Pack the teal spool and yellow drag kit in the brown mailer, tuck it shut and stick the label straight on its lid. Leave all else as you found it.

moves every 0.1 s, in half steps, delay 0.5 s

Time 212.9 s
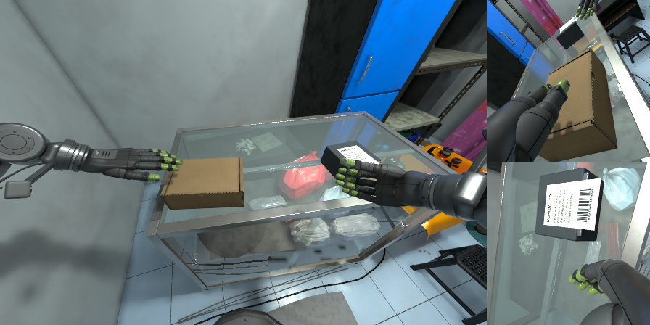C544 R560573318419512558541581541096t515487623i521605624m504606626r487607622l472604602e638563221 L433586318518598508409520463030t555396575i527356597m505347602r482355598l460377585e365551240 E508532

R544516494493528524500
R544518494493528526500
R546524494493530526500
R548524496493530526500
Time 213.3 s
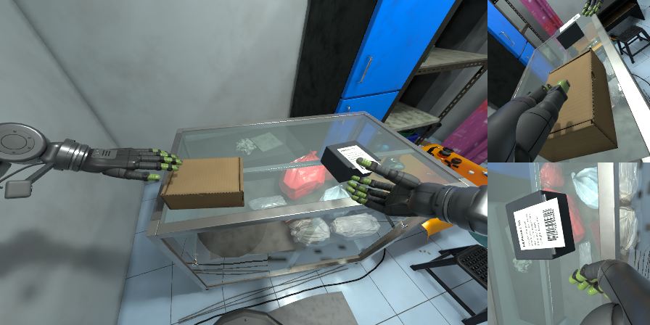C544 R567575317431508572538589527096t515487623i521605624m504606626r487607622l472604602e638560216 L433586318518598508409520463030t555396575i527356597m505347602r482355598l460377585e365551240 E508532

R550526500493528524500
R552526503493528524500
R549526510493526522500
R545524512495522520500
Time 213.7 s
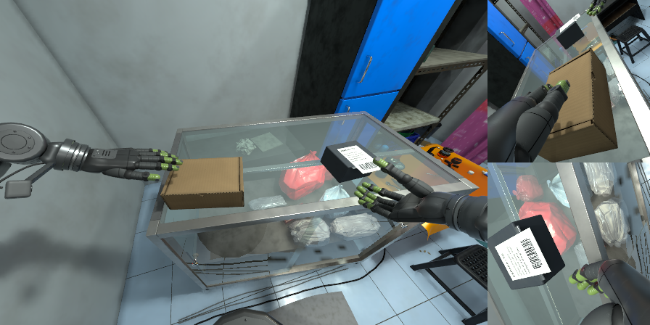C544 R576578316445502584526596514096t515487623i521605624m504606626r487607622l472604602e638554209 L433586318518598508409520463030t555396575i527356597m505347602r482355598l460377585e365551240 E508532

R535520514497516514500
R529516511496512510500
R514508507
hold
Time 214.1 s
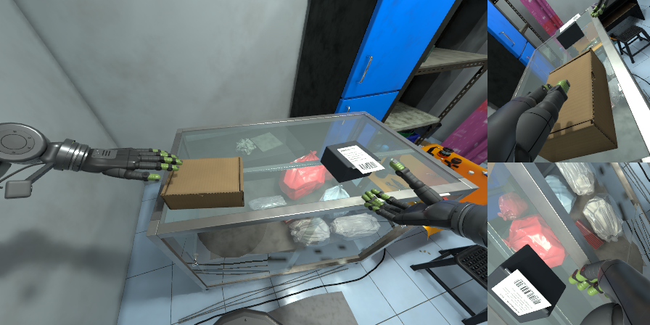C544 R587583317463499593511599505096t515487623i521605624m504606626r487607622l472604602e638550205 L433586318518598508409520463030t555396575i527356597m505347602r482355598l460377585e365551240 E508532

R500498500
hold
hold
hold
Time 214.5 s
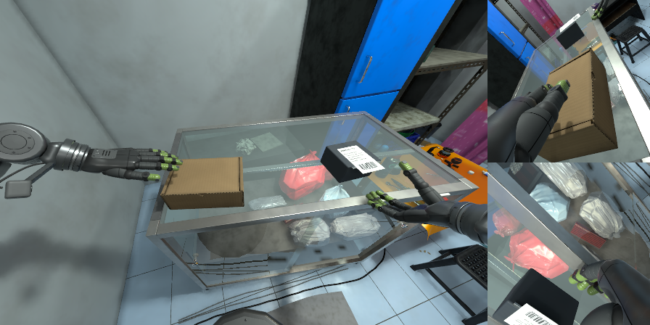C544 R595587321475500597500600501096t515487623i521605624m504606626r487607622l472604602e638551206 L433586318518598508409520463030t555396575i527356597m505347602r482355598l460377585e365551240 E508532

hold
R500498500 L498498500
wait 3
R498500502t500505502i500489502m500494500r500495500l500496502
R498500506t500511502i500484502m500489500r500489500l500492504
R496500510t500511501i500485501m500489500r500489500l500492504
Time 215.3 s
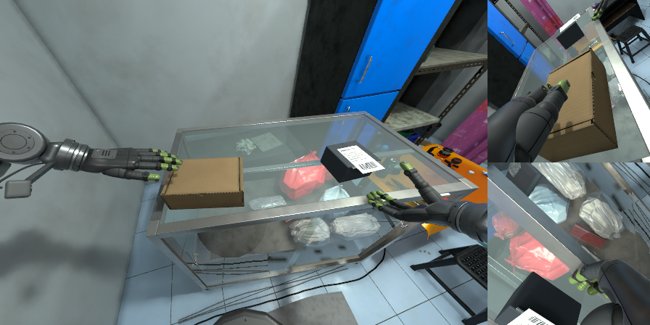C544 R595588321476500597500600500096t515487623i521605624m504606626r487607622l472604602e638551206 L432586318518598508409520463030t555396575i527356597m505347602r482355598l460377585e365551240 E508532

R497500514500498500500t500512500i500489500m500489500r500489499
R495502518t500510500i500490500m500489500r500489500l501494503
R493502522500498500500t500511500i500489500m500488500r500489500l501490503
R493502524t500512500i500489500m500488500r500488500l500491502
R491502526502498500500t500510500i500488500m500488500r500488500l500489500
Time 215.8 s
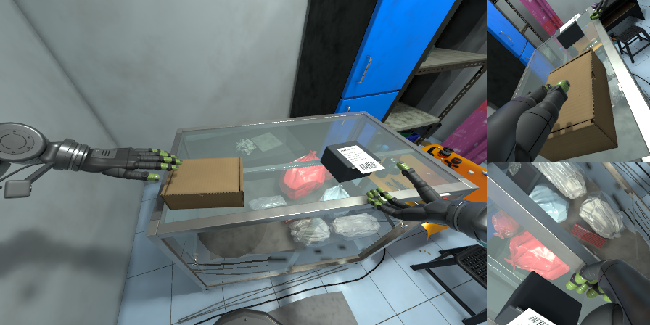C544 R595588322476500597500600500085t515495625i521593626m504598626r488599622l472599605e638552207 L432586318518598508409520463030t555396575i527356597m505347602r482355598l460377585e365551240 E508532

R491502526t500510500i500488500m500488500r500488500l499494499
R493502526t500510500i500494500m500487500r500488500
R495500520t500510500i500496500m500494500r500495500l499494499
R495500514t500506500i500498500r500495500l500489500
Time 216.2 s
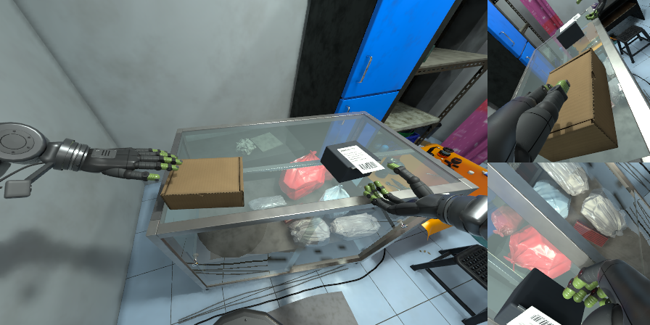C544 R593589326474500597499600500054t515510625i521577626m504582626r488583622l473585610e638558212 L432586318518598508409520463030t555396575i527356597m505347602r482355598l460377585e365551240 E508532

R494500508t500503499i500496499m500498499r500497500
R496500506t500501500i500499500l500499500
Rt500503499i500499499m500499499l500498500
Rt501509498i499496499m500498499
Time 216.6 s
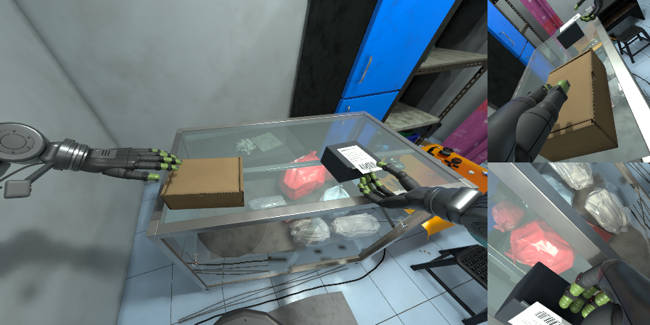C544 R592589331474499596500600501032t515521625i521567626m504569626r488570622l472579609e638562216 L432586318518598508409520463030t555396575i527356597m505347602r482355598l460377585e365551240 E508532

Rt500501500i500501500m499499500
Rt500502500i500499500m499500500
Rt500506499i500497499m500499500
Rt500503501i500496501m500496501r500495500l500494500
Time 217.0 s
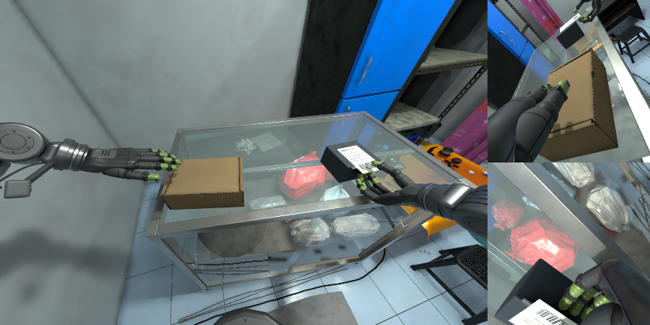C544 R591590333474499596499600501024t515526624i521565625m505566625r488566622l472570609e638565219 L432586318518598508409520463030t555396575i527356597m505347602r482355598l460377585e365551240 E508532

Ri500497501
Rt500500501i500497500m500496500r500495500l500494500
Rt500504500i500494500m500495500r500495500l500494500
Rt500505500m500495500r500495500l500494500
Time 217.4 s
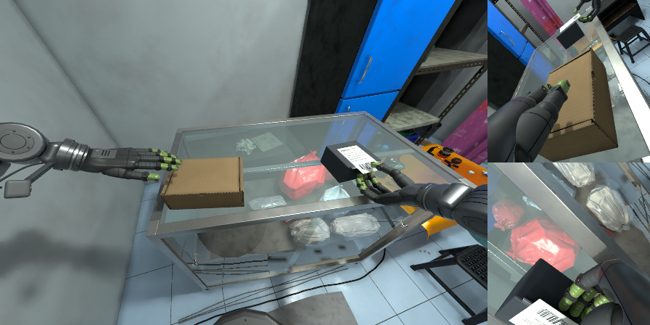C544 R591590333474499596500600501020t515530624i521563625m504566625r488566622l472568609e638565219 L432586318518598508409520463030t555396575i527356597m505347602r482355598l460377585e365551240 E508532

Ri500495500m500495500r500494500l500494500
Rt500504500i500495500m500495500r500494500l500495500
Rt500505500m500495500r500495500
Rt500505500m500495500
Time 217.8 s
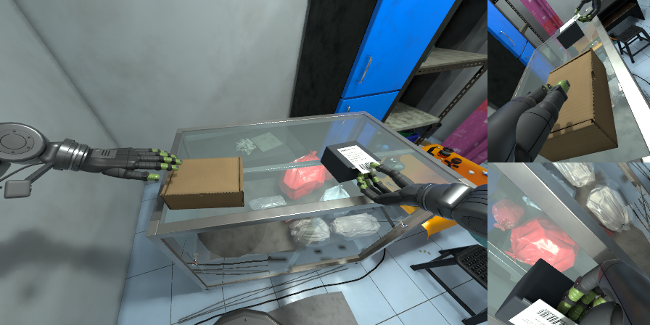C544 R591590333474499596500600501011t515533624i521558625m504561625r488561622l472561610e638565219 L432586318518598508409520463030t555396575i527356597m505347602r482355598l460377585e365551240 E508532

Rt500503499i500496499m500499500r500495500l500496500
Rt501508496i499493497m500499498r500495500
Rt501513494i499490496m500498497
Rt501514494
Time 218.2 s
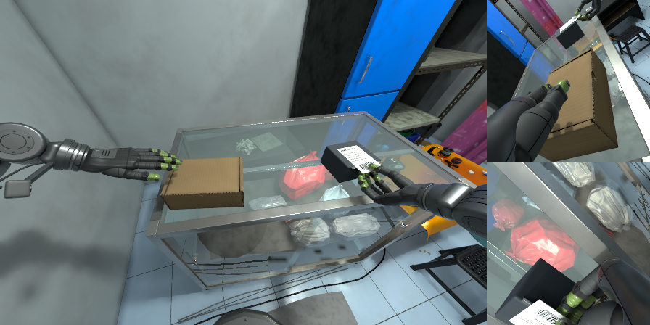C544 R591590333474499596500600501000t515538625i521553626m504555626r488553622l472554610e638565219 L432586318518598508409520463030t555396575i527356597m505347602r482355598l460377585e365551240 E508532

R500496498t501513495
R500492498m501498500
R500490498t501512496
R500488496i499490496
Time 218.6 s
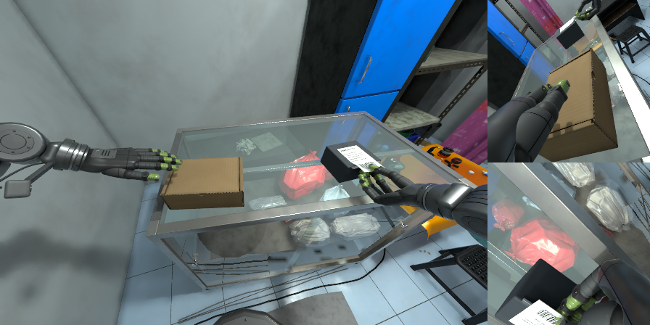C544 R591590333474499596500600501000t515540624i521551626m504552625r487548622l472550610e638565219 L432586318518598508409520463030t555396575i527356597m505347602r482355598l460377585e365551240 E508532

R502486494
R502484494
R502484494
R500486496m500496498
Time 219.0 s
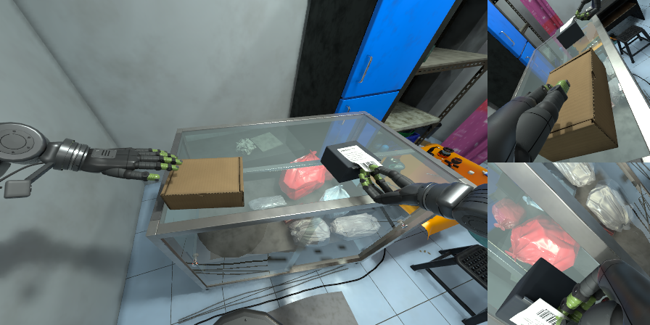C544 R591589333474499596499600501000t515541624i521551626m504553625r488547622l472550610e638565219 L432586318518598508409520463030t555396575i527356597m505347602r482355598l460377585e365551240 E508532

R500486498
R500486498
R500486496
R500488494
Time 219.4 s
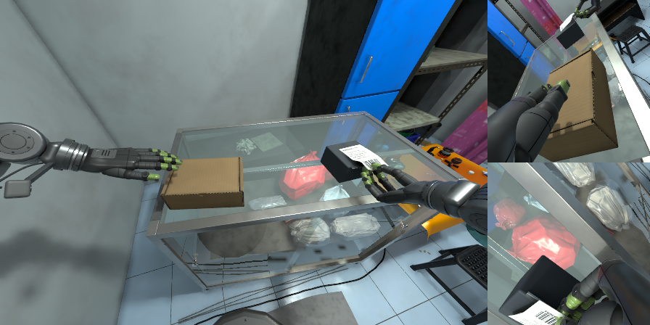C544 R591587332474499596500600501000t515541624i522551626m504553625r488547622l472550610e638564219 L432586318518598508409520463030t555396575i527356597m505347602r482355598l460377585e365551240 E508532

R500486496
R502486496
R502486496
R502488496
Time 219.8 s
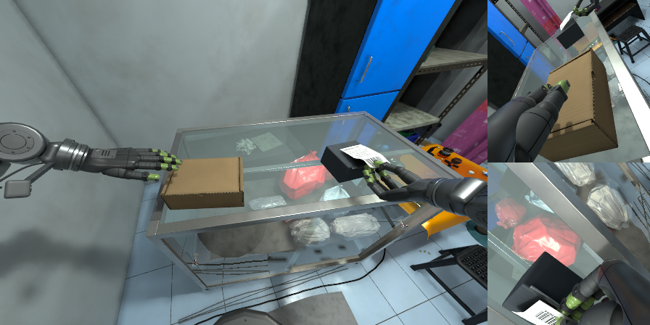C544 R591584332474499596500600501000t515541624i522551626m504553625r488547622l472550610e638564219 L432586318518598508409520463030t555396575i527356597m505347602r482355598l460377585e365551240 E508532

hold
hold
hold
R492490496498496500500
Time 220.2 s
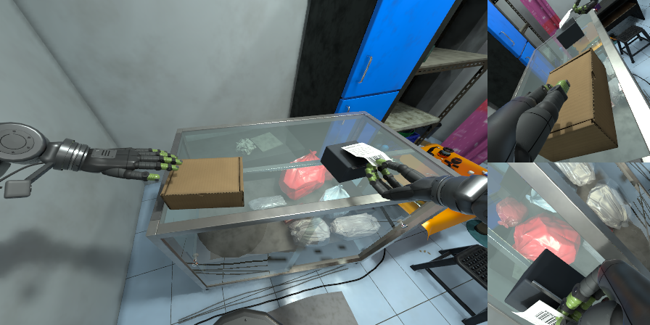C544 R591582331474499596500600501000t515541624i522551626m504553625r488547622l472550610e638563218 L432586318518598508409520463030t555396575i527356597m505347602r482355598l460377585e365551240 E508532

R482482493498492498500t501509496i499493497m500497498
R467472490498488496500t501508497e500494508
R455468488498484496500i499494498m500498499
R445470491496476496500t501507498
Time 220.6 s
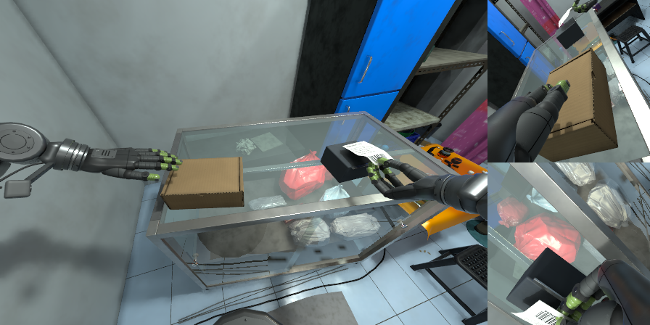C544 R591581331474499596500600501000t515541624i522551626m504553625r488547622l472550610e638562218 L432586318518598508409520463030t555396575i527356597m505347602r482355598l460377585e365551240 E508532

R442478493496472494500
R438482497496470494500i499495498
R434484499496470494500t501507498 L500498500
R430484501496470494500
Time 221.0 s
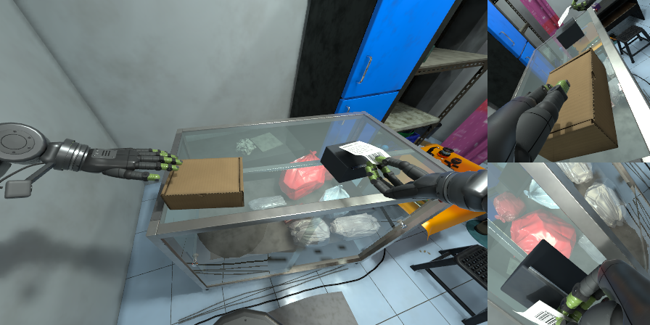C544 R585576329466501594502600499000t515540624i522551626m504553625r488547622l472549610e638562219 L432586318518598508409520463030t555396575i527356597m505347602r482355598l460377585e365551240 E508532

R428484502496470492500
R426486504494470492500t502506498
R426490504494470494500
R428492506496470494500
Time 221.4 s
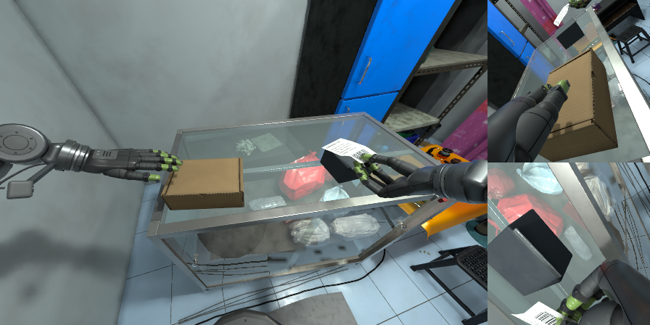C544 R572573327449506586506600497000t515540624i521551626m504553625r488547622l472549610e637566227 L432586318518598508409520463030t555396575i527356597m505347602r482355598l460377585e365551240 E508532

R432494505496470494500e479504567
R430496505496470494500
R430496507494472494500
R428494507496470494500
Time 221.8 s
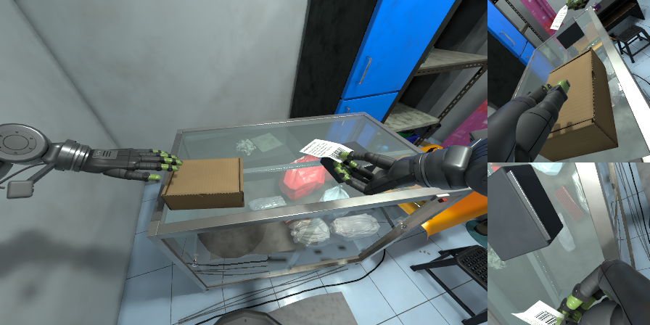C544 R559571327435511575511599495000t515540624i521551626m504553625r488547622l472549610e634569237 L432586318518598508409520463030t555396575i527356597m505347602r482355598l460377585e365551240 E508532

R430494509496470492500
R428492509496470492500
R428492511494470494500
R427494514494472494500
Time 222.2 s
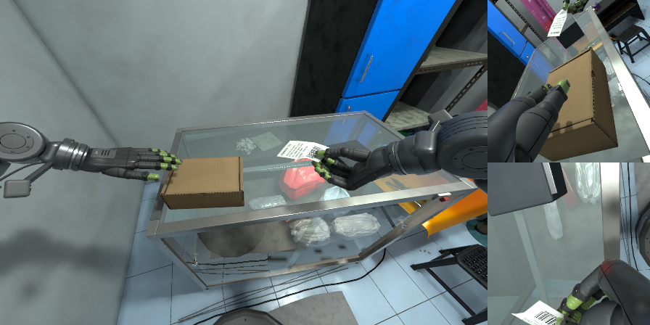C544 R544570326421516559516599495000t515540624i521551626m504553625r488547622l472549610e629570250 L432586318518598508409520463030t555396575i527356597m505347602r482355598l460377585e365551240 E508532

R427498514496472494500
R427496514496470494500
R428498511496470494500
R428498511496474494500
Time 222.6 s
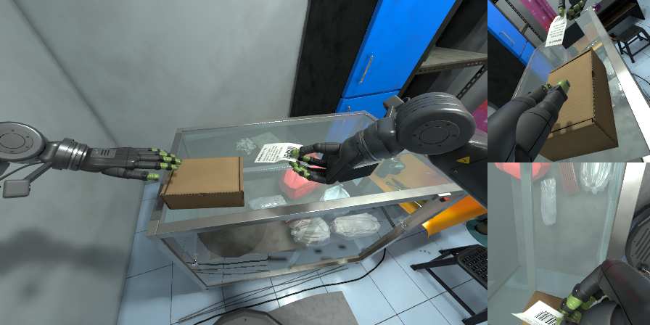C544 R528569327411523539523597496000t515540624i521551626m504553625r488547622l472549610e617569267 L432586318518598508409520463030t555396575i527356597m505347602r482355598l460377585e365551239 E508532

R430502511496478494500
R430500511498482496500
R430502509498484498500
R426504510498484498500
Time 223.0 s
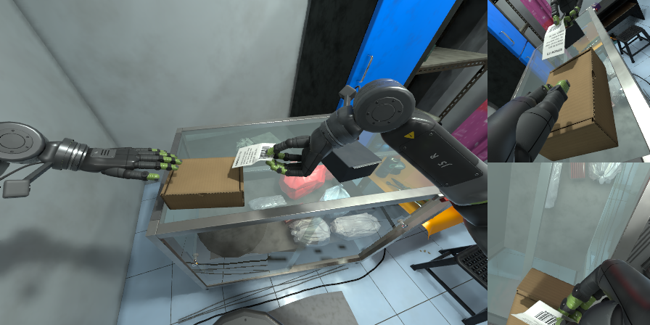C544 R514569328406527521527596497000t515540624i521551626m504553625r488547622l472549610e608568276 L432586318518598508409520463030t555396575i527356597m505347602r482355598l460377585e365551239 E508532

R426506510498484496500
R434504507498486496500
R446502505500490498500
R460502502500492500500
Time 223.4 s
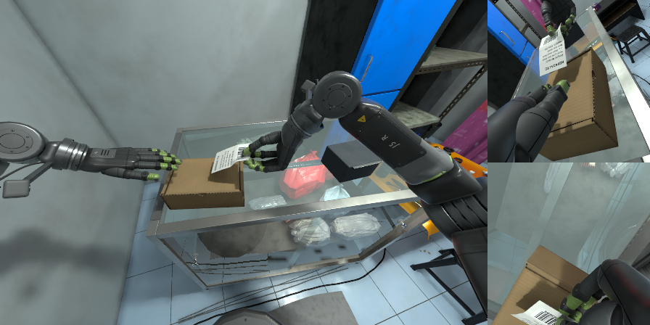C544 R500570329405531506531595500000t515540624i521551626m504553625r488547622l472549610e595566286 L432586318518598508409520463030t555396575i527356597m505347602r482355598l460377585e365551239 E508532

R472500499500494500500
R486498499
hold
hold
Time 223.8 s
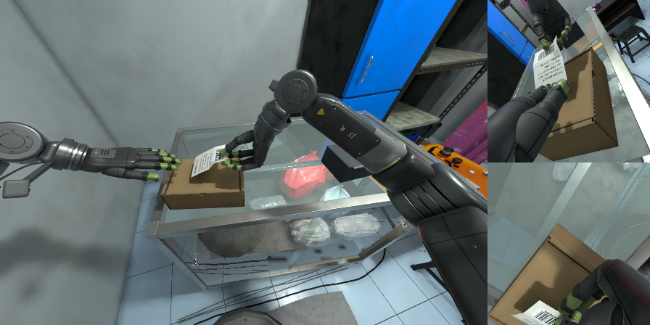C544 R486571330406534496534594501000t515540624i521551626m504553625r488547622l472549610e582564292 L432586318518598508409520463030t555396575i527356597m505347602r482355598l460377585e365551239 E508532

hold
hold
hold
R504498498
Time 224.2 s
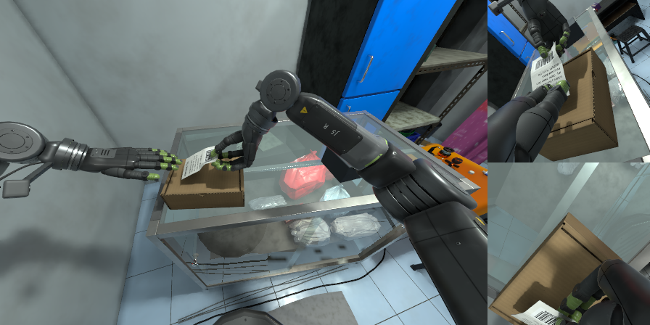C544 R480572330406534492534594502000t515540624i521551626m504553625r488547622l472549610e576563293 L433586318518598508409520463030t555396575i527356597m505347602r482355598l460377585e365551239 E508532

hold
hold
hold
hold
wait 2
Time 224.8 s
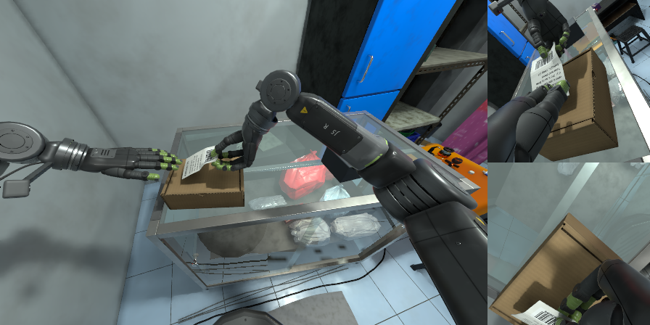C544 R481572330406534492534594502000t515540624i521551626m504553625r488547622l472549610e576563293 L433586318518598508409520463030t555396575i527356597m505347602r482355598l460377585e365551239 E508532

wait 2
R502500496496502500500 L502500500500504498500
R502506496492504500500 L502502504500506498500
R500512498490504500500 L502504504502508496500
R500514498492504500500 L502504504502506496500
R500514498 L504508504502508496500
R502512496498502500500 L506510506502510494500
R502510498 L508514508502512492500
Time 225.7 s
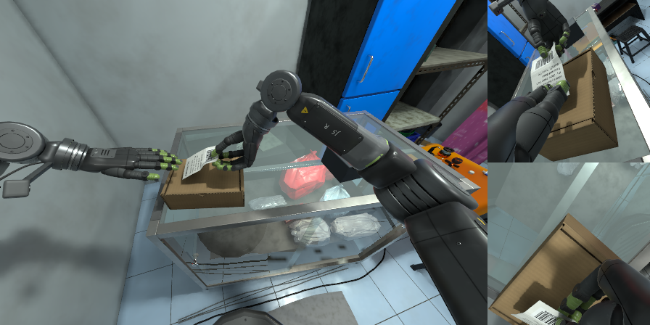C544 R481572330406534492534594501000t515540624i521551626m504553625r488547622l472549610e576563293 L433586318519598508409520463030t555396575i527356597m505347602r482355598l460377585e365551239 E508532

R502506498 L510516510502514492500
R500504498 L511518512502516492500e509528528
R500504498 L511518512502516490500
R502504496 L510514510502512492500
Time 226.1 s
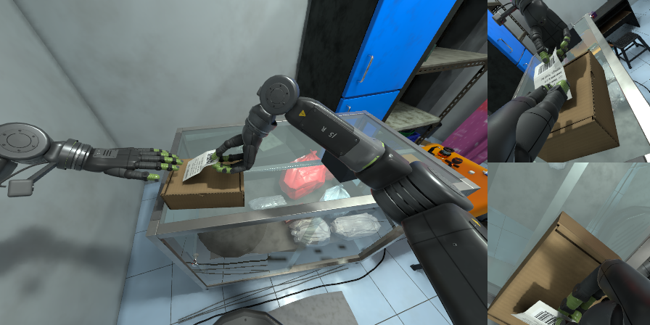C544 R480575330406534493534594495000t515540624i521551626m504553625r488547622l472549610e576564293 L433587319522597508408523468030t555396575i527356597m505347602r482355598l460377585e365553241 E508532

R504508496 L510516504502508496500
R506504498 L510508502
R504502498 L508506500
L506502498500500500500
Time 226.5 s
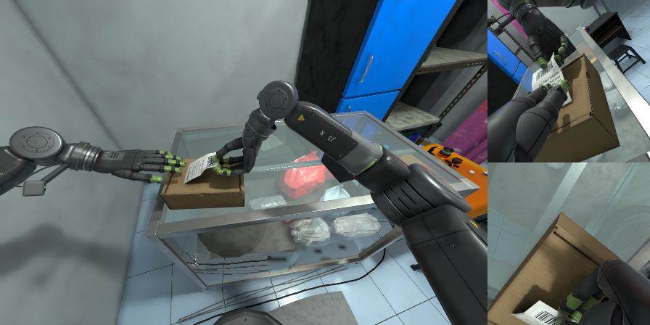C544 R480577330406534493534594494000t515540624i521551626m504553625r488547622l472549610e576565293 L435591321528596506407529477030t555396575i527356597m505347602r482355598l460377585e366558246 E508532

R502500496
hold
R502498498t500506498m500499499
hold
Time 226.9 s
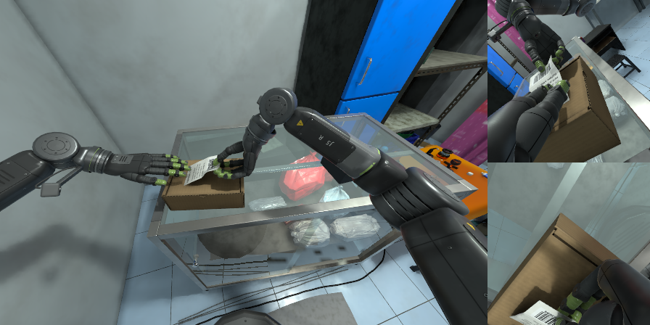C543 R481578333406534496534594494000t515540624i521551626m504553625r488547622l472549610e576566293 L437594328532595505406532486030t555396575i527356597m505347602r482355598l460377585e366561255 E508532

hold
hold
L502494496
hold
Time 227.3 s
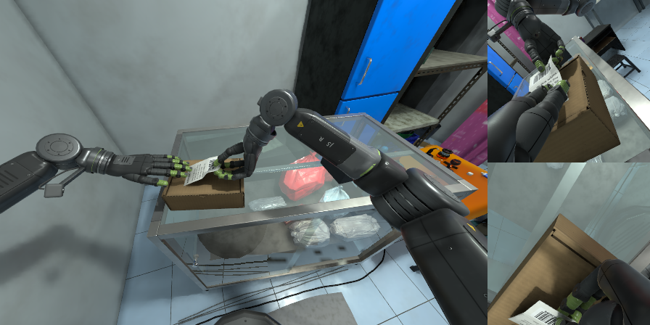C543 R481579333406534496534594494000t515540624i521551626m504553625r488547622l472549610e577566293 L437594328532595505406533486030t555396575i527356597m505347602r482355598l460377585e366562256 E508532

hold
hold
hold
R502498496500502500500 L502502498
